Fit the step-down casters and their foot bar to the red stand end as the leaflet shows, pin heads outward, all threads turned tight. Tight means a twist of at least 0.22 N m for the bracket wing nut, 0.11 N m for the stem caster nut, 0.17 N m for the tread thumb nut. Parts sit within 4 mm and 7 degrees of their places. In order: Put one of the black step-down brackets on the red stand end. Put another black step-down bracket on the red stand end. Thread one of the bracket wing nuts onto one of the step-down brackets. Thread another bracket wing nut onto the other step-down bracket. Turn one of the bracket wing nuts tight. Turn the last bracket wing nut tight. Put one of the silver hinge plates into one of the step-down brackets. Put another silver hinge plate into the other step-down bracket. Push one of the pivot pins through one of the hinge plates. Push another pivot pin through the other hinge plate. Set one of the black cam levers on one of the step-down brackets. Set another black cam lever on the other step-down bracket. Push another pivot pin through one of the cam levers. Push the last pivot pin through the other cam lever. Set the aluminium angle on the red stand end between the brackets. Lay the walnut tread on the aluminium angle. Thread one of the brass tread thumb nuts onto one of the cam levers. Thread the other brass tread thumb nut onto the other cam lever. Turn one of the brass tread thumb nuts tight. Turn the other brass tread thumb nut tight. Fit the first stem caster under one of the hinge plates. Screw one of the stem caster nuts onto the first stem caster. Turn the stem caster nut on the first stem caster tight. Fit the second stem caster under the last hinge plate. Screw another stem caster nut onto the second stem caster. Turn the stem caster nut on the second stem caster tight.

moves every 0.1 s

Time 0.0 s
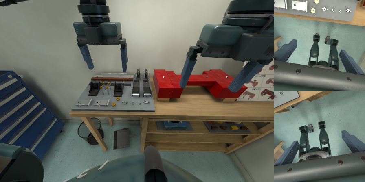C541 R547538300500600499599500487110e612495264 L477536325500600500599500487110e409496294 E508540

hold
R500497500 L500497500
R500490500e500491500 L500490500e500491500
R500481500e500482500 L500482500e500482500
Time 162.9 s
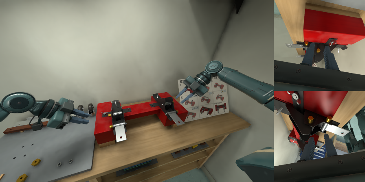C531 R559577353444582489568538437026e622549293 L441583326558573536466481592021e373553244 E485531

R492485463517460478500e494490509 L436509468497492510500e484486445
R491486463517459477500 L436510468497491511500
R490488466516461478500 L436511468497490511500
R491488470515464480500 L435511468497490511500
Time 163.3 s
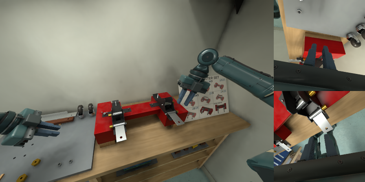C531 R556571339480597490598519494026e619546297 L415587312541582540457479588017e369548221 E485531

R492488473512469483500 L435512468497490511500
R492489476510475486500 L435512468498491511500
R493491481507483490500e494491506 L435512468498491511500
R495493486504491495500e497488502 L435512468497490511500
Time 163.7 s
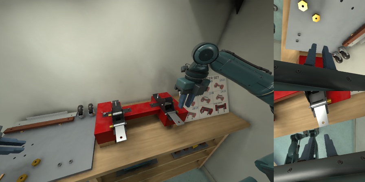C531 R553567330500600500596500527026e616543301 L387592299522588541449474582017e371544202 E485531

R498495491 L435512468497490511500
R499498496 L435512468497490511500
R499500499499500500500 L436511468498490511500e508496476
R500500500 L435512467498490511500
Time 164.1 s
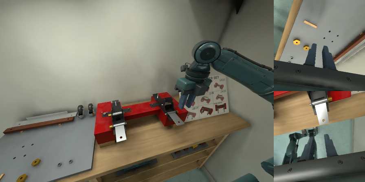C531 R552566328500600500596500528026e616541301 L361597285502592540441469575017e374541190 E485531

R500500500 L435511468498491511500
L435512467497491511500
L436511467497490511500
L436511467498490511500
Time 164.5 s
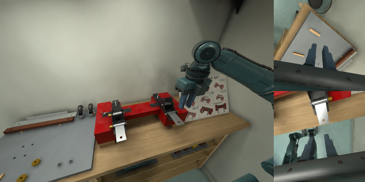C531 R552566328500600500596500528026e616541301 L333602270483592535437462568017e377539185 E485531

L437510468498491510500
L440510469498493509500
L447509473498495506500
L456507478499497504500
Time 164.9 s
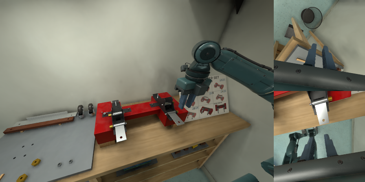C531 R552566328500600500596500528026e616541301 L310606258470590531435457563017e376539186 E485531

L468505484500498502500
L478503489
L487501494
hold
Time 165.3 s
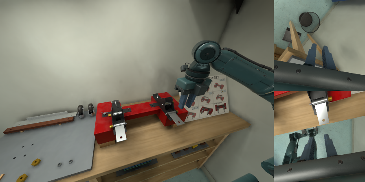C531 R552566328500600500596500528026e616541301 L301607253469590530435457562017e375540189 E485531

hold
hold
B501499497
B503496487
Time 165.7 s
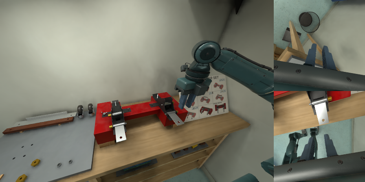C531 R552566328500600500596500528026e615541302 L302607254469590531435456562017e375540189 E485531

B506491472
B509486456
B511481444
B513478434
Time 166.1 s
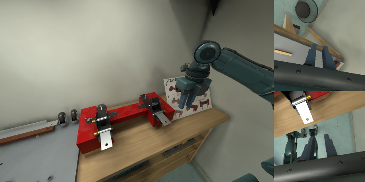C531 R552566328500600500596500528026e613541303 L302607254469590531435456562017e375540185 E485531

B514476428
B515475425
B515475425
B514476428
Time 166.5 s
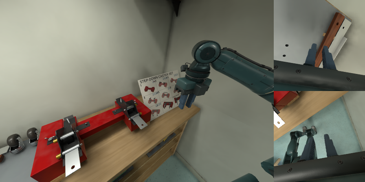C531 R552566328500600500596500528026e613541303 L302607254469590530435457562017e375540184 E485531

B513478434
B511481444
B509486456
B506491471
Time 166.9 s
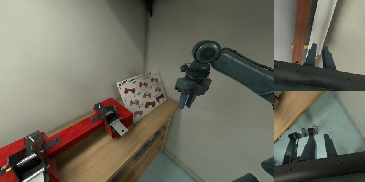C531 R552566328500600500596500528026e614541302 L301607254469590530435457562017e374540187 E485531

B503496486
hold
hold
hold
